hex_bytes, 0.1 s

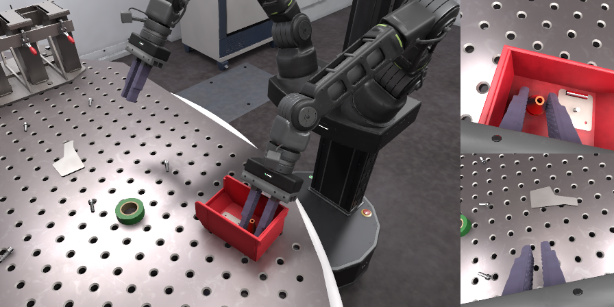R -254 505 810, -43 81 -40, -68 0 74, 14. L 41 627 479, -34 83 -44, -78 0 62, 27. Camera 1600, 0 65 76, 100 0 0

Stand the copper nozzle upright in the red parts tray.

800800800800800800E04800800800800800800A08
